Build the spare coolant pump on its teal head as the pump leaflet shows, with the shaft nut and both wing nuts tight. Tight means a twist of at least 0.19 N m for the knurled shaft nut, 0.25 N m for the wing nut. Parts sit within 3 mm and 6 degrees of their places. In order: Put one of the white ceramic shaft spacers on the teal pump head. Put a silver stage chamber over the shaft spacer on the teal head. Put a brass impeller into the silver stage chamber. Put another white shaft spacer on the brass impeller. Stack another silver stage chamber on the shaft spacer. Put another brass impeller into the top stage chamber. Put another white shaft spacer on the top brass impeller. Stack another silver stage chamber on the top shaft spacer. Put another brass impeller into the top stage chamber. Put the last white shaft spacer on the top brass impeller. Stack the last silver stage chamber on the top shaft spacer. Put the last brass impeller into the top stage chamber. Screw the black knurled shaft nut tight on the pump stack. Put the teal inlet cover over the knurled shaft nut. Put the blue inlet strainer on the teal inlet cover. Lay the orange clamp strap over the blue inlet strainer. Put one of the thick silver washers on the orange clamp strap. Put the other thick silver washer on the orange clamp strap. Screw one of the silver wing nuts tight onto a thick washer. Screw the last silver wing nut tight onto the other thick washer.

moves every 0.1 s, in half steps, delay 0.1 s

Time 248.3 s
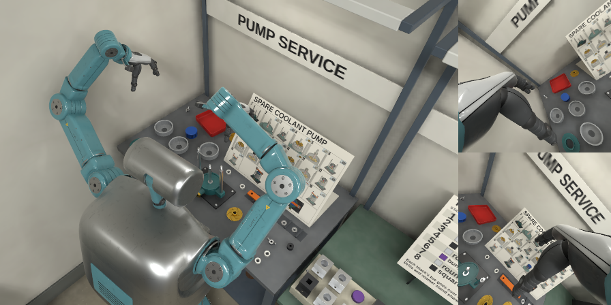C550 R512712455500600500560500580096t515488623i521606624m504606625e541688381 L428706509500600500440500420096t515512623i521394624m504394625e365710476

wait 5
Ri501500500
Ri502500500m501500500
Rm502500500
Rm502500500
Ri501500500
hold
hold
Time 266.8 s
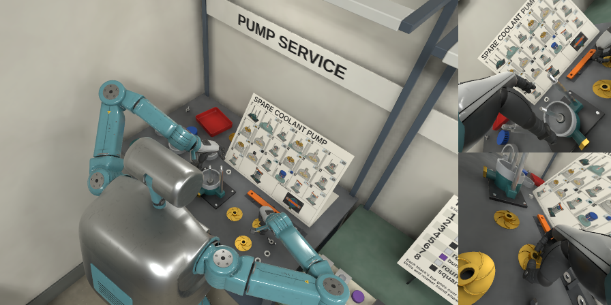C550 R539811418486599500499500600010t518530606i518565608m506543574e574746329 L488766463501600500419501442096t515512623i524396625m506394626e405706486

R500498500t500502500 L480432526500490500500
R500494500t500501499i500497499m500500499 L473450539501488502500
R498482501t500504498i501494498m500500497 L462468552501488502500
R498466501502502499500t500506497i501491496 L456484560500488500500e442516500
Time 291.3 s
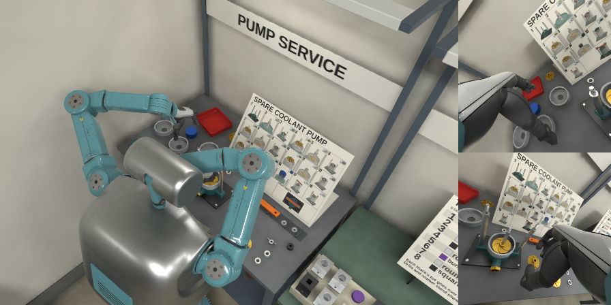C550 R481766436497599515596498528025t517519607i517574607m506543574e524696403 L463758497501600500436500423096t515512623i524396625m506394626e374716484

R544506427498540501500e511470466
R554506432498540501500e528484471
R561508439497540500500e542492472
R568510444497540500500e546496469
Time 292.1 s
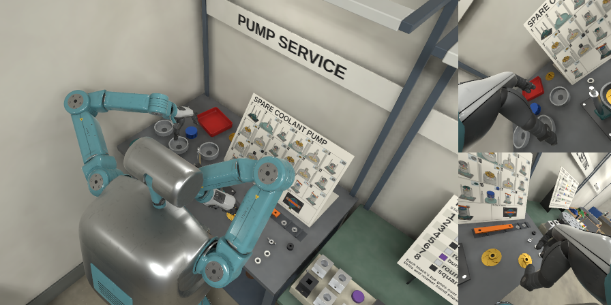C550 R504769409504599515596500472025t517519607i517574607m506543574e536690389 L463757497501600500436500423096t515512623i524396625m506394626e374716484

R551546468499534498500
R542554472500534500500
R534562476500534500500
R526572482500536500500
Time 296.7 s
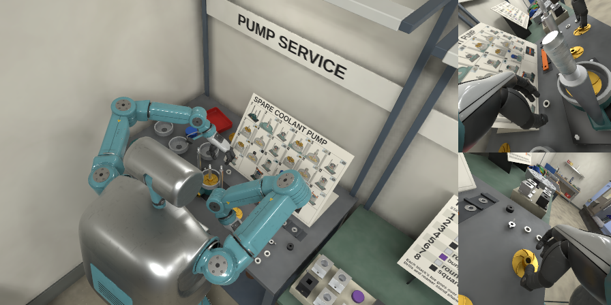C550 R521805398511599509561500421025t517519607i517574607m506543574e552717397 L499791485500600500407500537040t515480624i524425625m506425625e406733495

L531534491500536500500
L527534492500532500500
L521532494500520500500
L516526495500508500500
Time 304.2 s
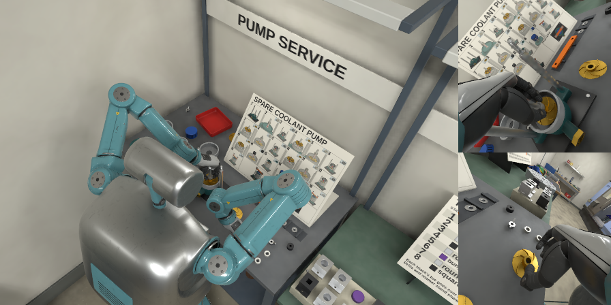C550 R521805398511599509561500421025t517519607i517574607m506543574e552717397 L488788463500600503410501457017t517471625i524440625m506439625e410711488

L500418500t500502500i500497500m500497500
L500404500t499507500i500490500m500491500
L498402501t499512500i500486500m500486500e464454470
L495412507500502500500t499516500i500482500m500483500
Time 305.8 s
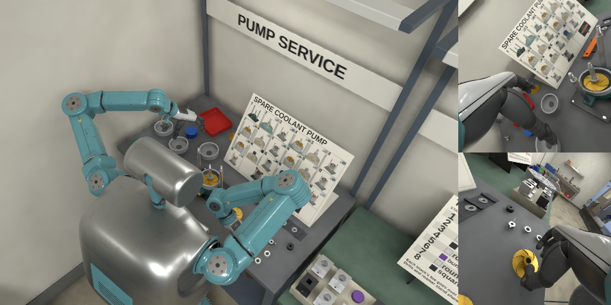C550 R521805398511599509561500421025t517519607i517574607m506543574e552717397 L464761498500600501409501459096t515512623i524394624m506394625e371718483

L452556568e465542492
L459562561e475538494
L465566553500500500500e483528495
L471572543
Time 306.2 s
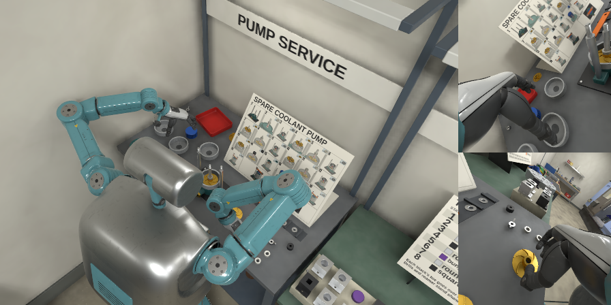C550 R521805398511599509561500421025t517519607i517574607m506543574e552717397 L454774512500600501408500460096t515512623i524394624m506394625e363727482

L476576537500502500500
L481582528
L488582520
L493564511500500500500
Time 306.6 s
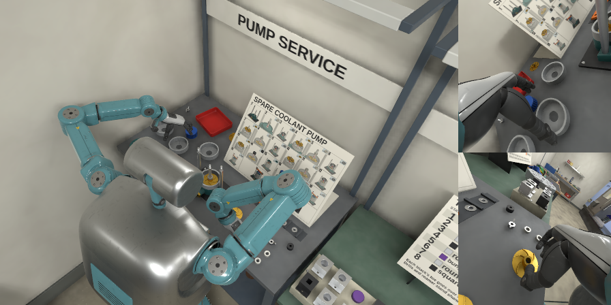C550 R521805398511599509561500421025t517519607i517574607m506543574e552717397 L450790519500600500408500461096t515512623i524394624m506394625e361733482

L497542502
L500520500
hold
hold
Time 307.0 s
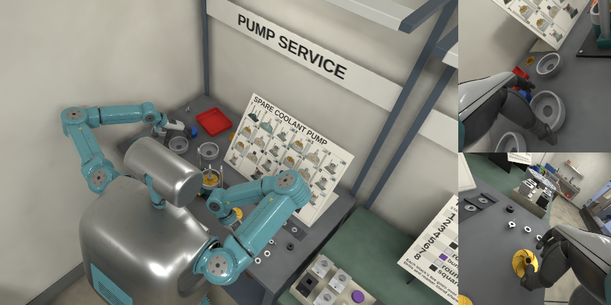C550 R521805398511599509561500421025t517519607i517574607m506543574e552717397 L449798519500600500408500461096t515512623i524394624m506394625e362735482

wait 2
L500510500t500495501i500508501m500504500
L500522500
L501530502t500494501i500507501m500505500
L501528502t500493501i500505500m500505500
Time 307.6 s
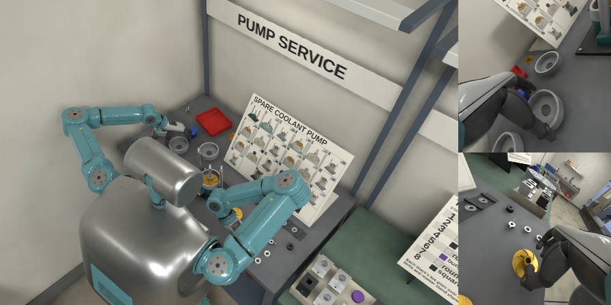C550 R521805398511599509561500421025t517519607i517574607m506543574e552717397 L449801519500600500408500461093t515508624i524402625m506398625e362736483

L500518500t500494500i500505500m500505500
Lt500497500i500501500m500505500
L500502500t499501500i500499500m500505500
Lt499498500i500501500m501500500
Lt500490501i500505500m500502500
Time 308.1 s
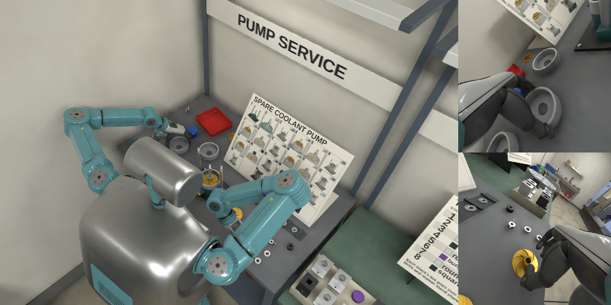C550 R521805398511599509561500421025t517519607i517574607m506543574e552717397 L449804520500600500408500461086t515505624i524404625m506404625e363737483

Lt501483502i499508501m500505500
Lt501481501i499509501m500508500
Li499510501
L500498500m500509500
L500492500
L500480500
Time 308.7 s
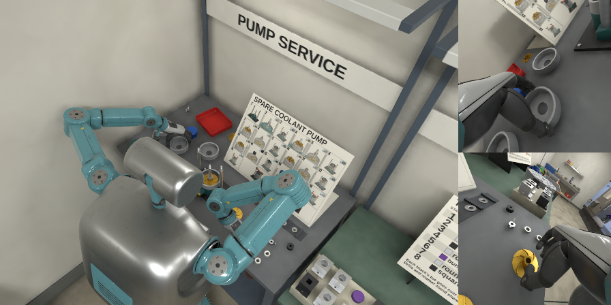C550 R521805398511599509561500421025t517519607i517574607m506543574e552717397 L449804520500600500408500461083t515502624i524405625m506404625e363737483

L502464496
L504444479
L506428459
L511418443
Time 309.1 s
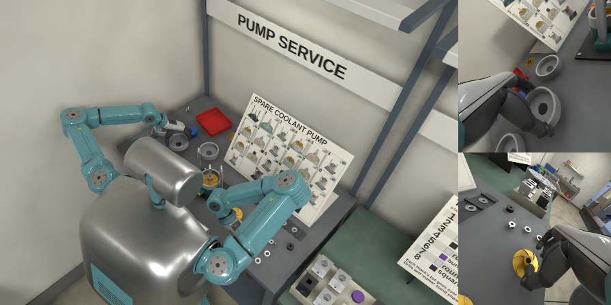C550 R521805398511599509561500421025t517519607i517574607m506543574e552717397 L450795517500600500408500461083t516502624i524405625m506404625e362736482

L514414433
L513412429498498501500
L513412426
L515414425
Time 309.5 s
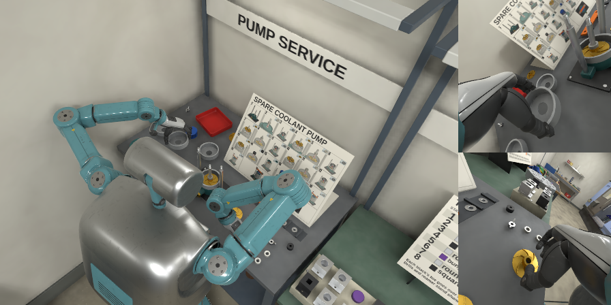C550 R521805398511599509561500421025t517519607i517574607m506543574e552717397 L452777503500600500408500460082t516502624i524405625m506404625e359733480

L515414425
L515414425499498498500e516458500
L516414424e522444498
L519416424
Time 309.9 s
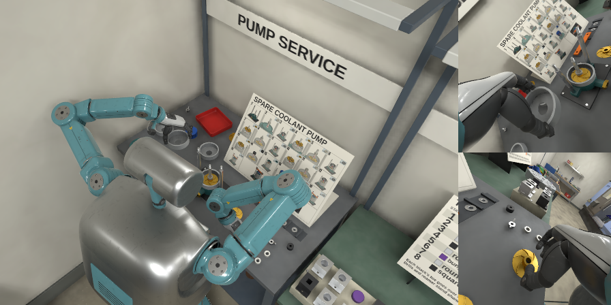C550 R521805398511599509561500421025t517519607i517574607m506543574e552717397 L455759487501600500409501459082t516502624i524405625m506404625e360726480

L522416424498500501500
L527418428e549444507
L532418431e559448510
L537428438e562446505
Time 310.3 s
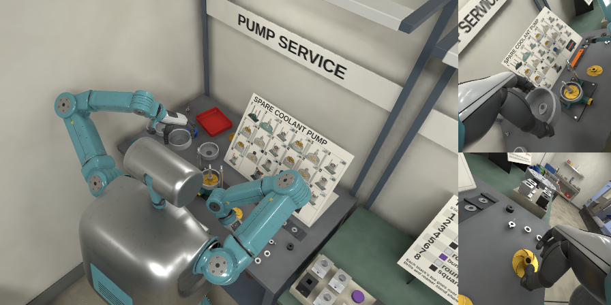C550 R521805398511599509561500421025t517519607i517574607m506543574e552717397 L460741471500600500409500459082t516502624i524405625m506404625e368714480

L542436447500498500500
L549450462
L555468480
L560490496
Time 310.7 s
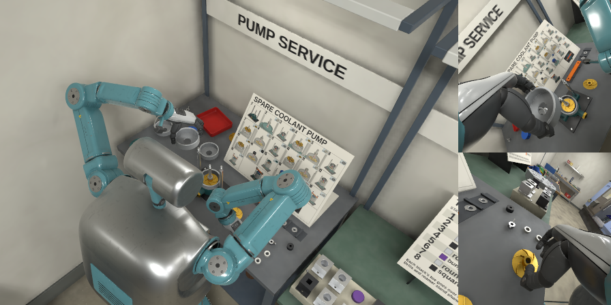C550 R521805398511599509561500421025t517519607i517574607m506543574e552717397 L469729461500600500409500458082t516502624i524405625m506404625e381702480

L563510506499500498500
L559538510
L550562509
L536584507e528518516
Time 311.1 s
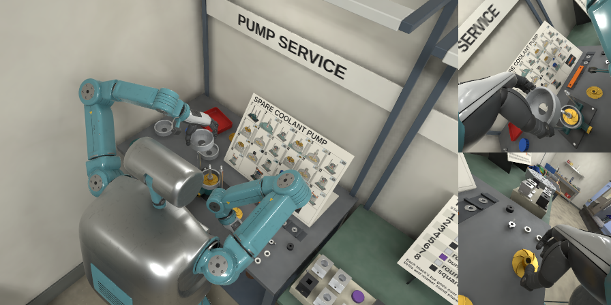C550 R521805398511599509561500421025t517519607i517574607m506543574e552717397 L482734462500600500409500458082t516502624i524405625m506404625e393699481

L527598505502498499500e524522517
L515602503e518528519
L508596501e515530519
L503574500
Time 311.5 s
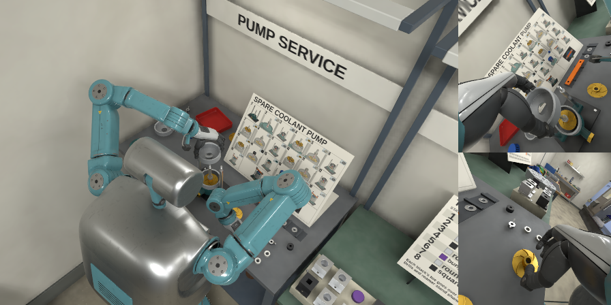C550 R521805398511599509561500421025t517519607i517574607m506543574e552717397 L487754463500600500410500457082t516502624i524405625m506404625e398703485

L500548500
L500522500
hold
hold
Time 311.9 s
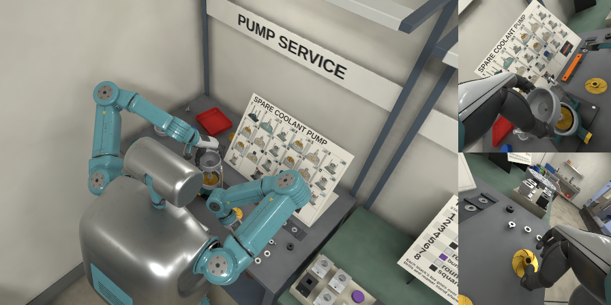C550 R521805398511599509561500421025t517519607i517574607m506543574e552717397 L488763463500600500410500457082t516502624i524405625m506404625e400708487

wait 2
R498510501t500504500i500495500 L500508500
R498522504 L500520500501500502500
R500530503t500504500i500495500e509536508 L500540500
R501528502i500495500e515546503 L500556500
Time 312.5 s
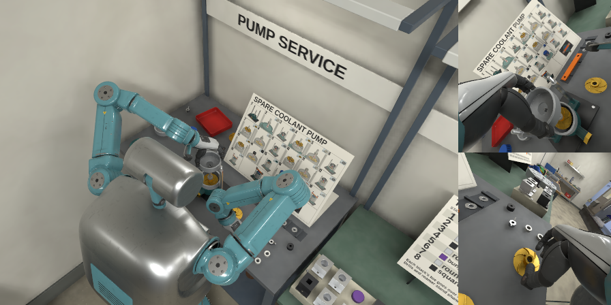C550 R521807399511599509561500421020t517522607i517571607m506543574e552719398 L488765463500600501410500457082t516502624i524405625m506404625e401708487

R500518500t501503500i501495500e511532501 L500568497
Ri501495500 L499574498
Rt501503500i501495500 L500564500
Rt500503500i500495500 L500548500e512524509
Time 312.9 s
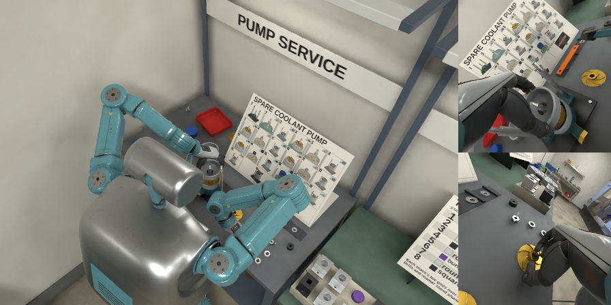C550 R521811399511599509561500421014t517525606i518565607m506543574e554725399 L487779463499600501409500457082t516502624i524405625m506404625e404715490

Rt500504500i499500500 L500532500e510510503
Rt500504500 L500520500e505510503
Ri500502500 Le501504502
Rt500501499i501496499m500500499
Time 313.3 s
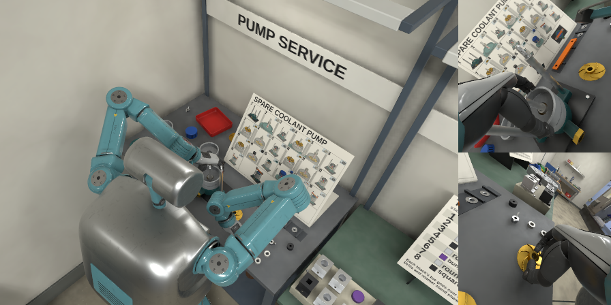C550 R521811399511599509561500421009t517529606i518563608m506543574e554725399 L487786463499600501409500457082t516502624i524405625m506404625e406719492

Rt500503498i501492497m500500497
Rt501506497i502490496
Rm500500497
Rt501507497i502491496m500500497 L500500500
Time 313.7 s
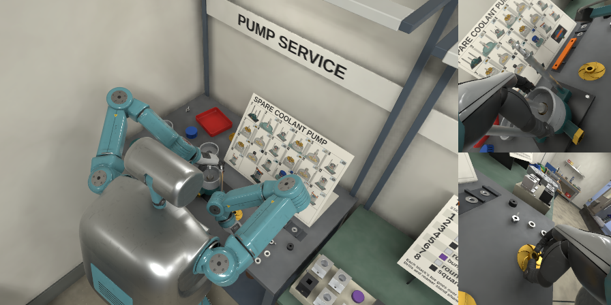C550 R521811399511599509561500421008t518530606i518562607m506543572e554725399 L488787463500600501409500458082t516502624i524405625m506404625e406718492

Rt500506498i501491497m500500497
Rt499507497i501490496m500500497 L500500500500498500500t501491501i499505501m500504500
Rm500500497 Lt499500500i500501500m500501500
Rm500500497 Lt500501500i500499500m500499500
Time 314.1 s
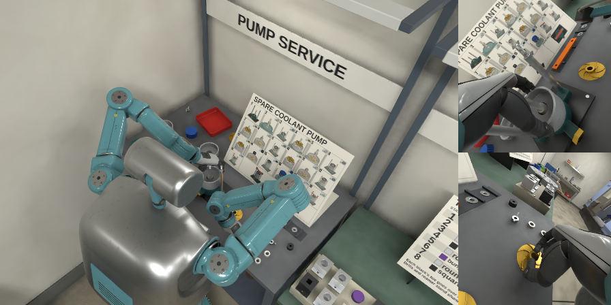C550 R521811399511599509561500421007t518530606i518562608m506543568e554725399 L487787463500600501410500457083t516502624i524405625m506404625e406719492

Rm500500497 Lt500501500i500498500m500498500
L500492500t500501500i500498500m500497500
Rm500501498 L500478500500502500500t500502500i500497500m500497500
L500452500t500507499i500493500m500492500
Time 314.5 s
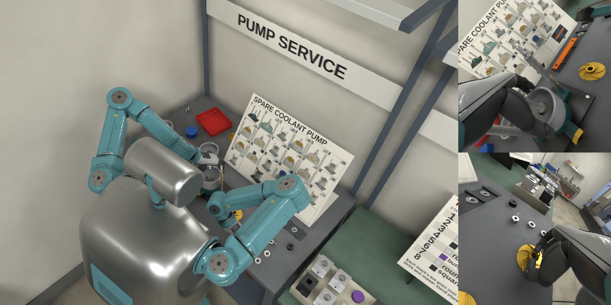C550 R521811399511599509561500421007t518530607i518562608m506543564e554725399 L487786463500600501410500457088t516505624i524402625m506401625e406718491

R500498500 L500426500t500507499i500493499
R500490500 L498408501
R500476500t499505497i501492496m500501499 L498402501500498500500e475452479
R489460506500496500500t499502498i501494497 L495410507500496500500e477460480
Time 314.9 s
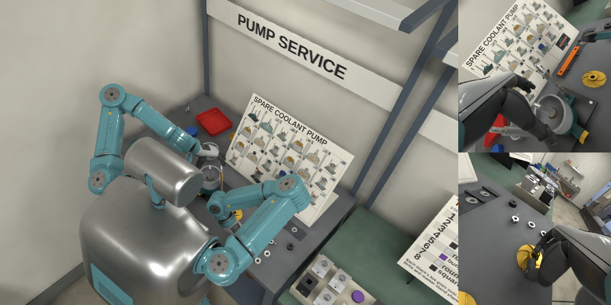C550 R521810399511599509561500421008t518531606i518562608m506544563e554725399 L487772463500600501409500457096t515512623i524395624m506394625e402712489

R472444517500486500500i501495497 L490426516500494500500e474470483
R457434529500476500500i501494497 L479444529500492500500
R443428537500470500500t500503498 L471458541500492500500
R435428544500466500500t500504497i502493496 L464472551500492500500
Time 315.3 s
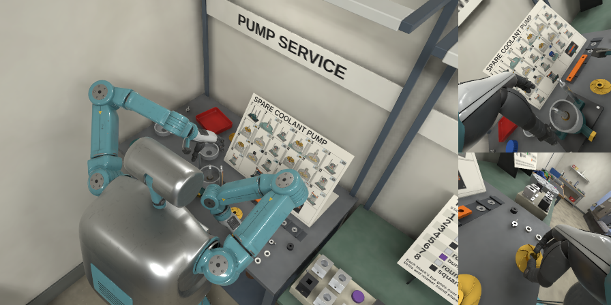C550 R516799402510599510568500427008t518531606i518562608m506545562e549717400 L485756466500600501411500454096t515512623i524395624m506394625e396705485

R432430546500462500500t500505497i502492496 L459488561500492500500
R430432547500462500500t500506497i502491495e436456519 L452504568500490500500
R429432548500462500500e437462517 L447518575500488500500
R430434550500464500500 L445528579500488500500
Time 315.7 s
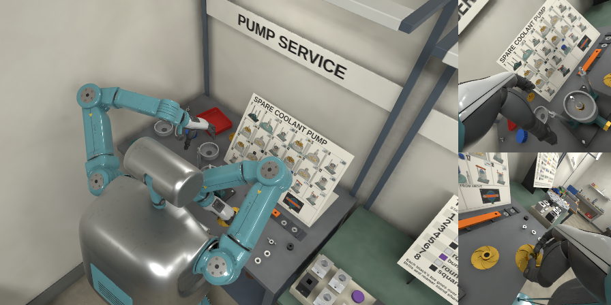C550 R501784412507599512585500448008t518531607i519562608m506545562e537708405 L477753478500600501414501448096t515512623i524395624m506394625e385710486

R435436554500464500500e442464505 L443536583501488502500e439542494
R443440557500464500500e441452493 L442544584501486502500
R450444562500466500500e442448485 L442546581500486500500
R459452568501468502500e459466489 L442552581500486500500
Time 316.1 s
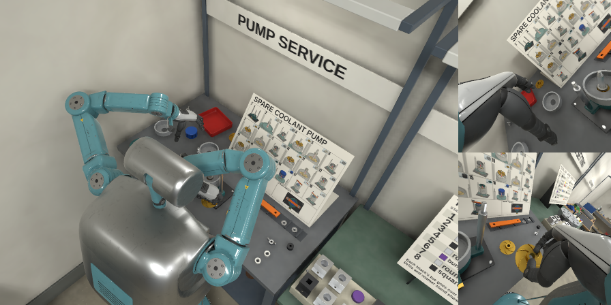C550 R488770423504599513596500472008t518531607i519561608m506545562e524700406 L465760496500600501420500441096t515512623i524395624m506394625e372720484

R473460569501470502500e473484495 L443554583500488500500
R487472571501472502500e488492497 L445554582500488500500
R503482574503472500500e497500500 L443554580501486502500
R515492580502470499500 L443554580501486502500
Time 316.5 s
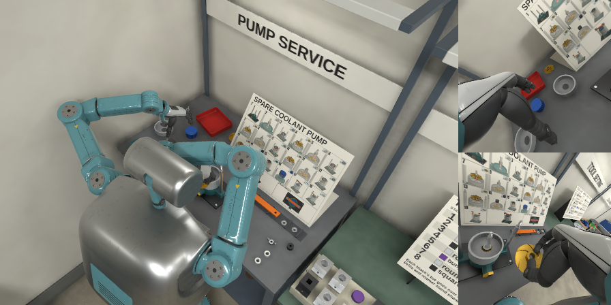C550 R481762438501599513600500494008t518531607i519561608m506545562e517695405 L453771513500600500425500433096t515512623i524395624m506394625e363729482

R525502587500468500500 L443556580500486500500
R531514585501470502500 L443558580500486500500
R530528573503472500500e532540518 L445558579500486500500
R521538552503478500500e527546522 L447558575502488499500
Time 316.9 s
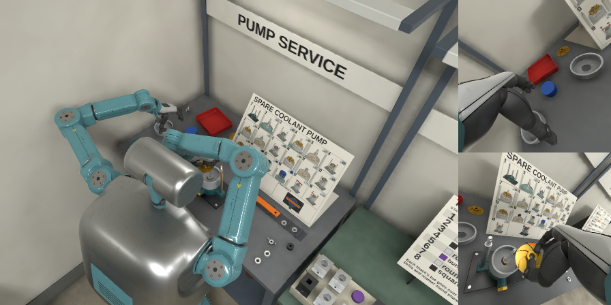C550 R485761455498599513599500516008t518531607i519561608m506545562e520699407 L441783530500600499433499426096t515512623i524395624m506394625e359735480

R511540530501488502500e522542518 L450558570502488499500
R504528512e513530513 L461552554501490502500
R501514502502498499500e509516505 L476540534
L488524517
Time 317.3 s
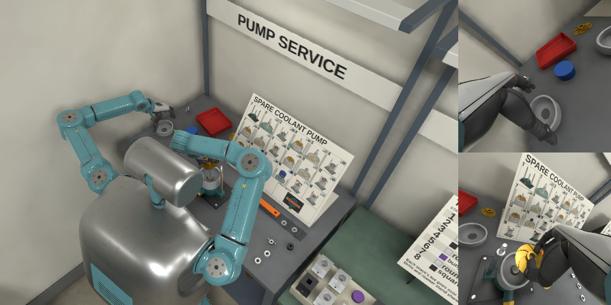C550 R488768463496599513597500526008t518531607i519561608m506545562e524707411 L430795545500600499439499421096t515512623i524395624m506394625e359737481

L495510507
R500500500
hold
L502500499
hold
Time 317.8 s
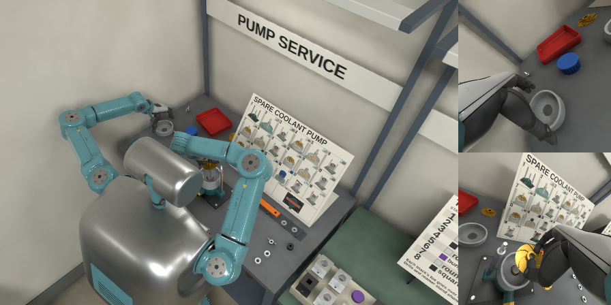C550 R488769463497599513596500526008t518531607i519561608m506545562e524708411 L429798547500600500439500420096t515512623i524395624m506394625e360738481

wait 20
R502500499500500503500
R504502499501500504500
R504502499502500506500t500507496i501491496
R504504499502500506500
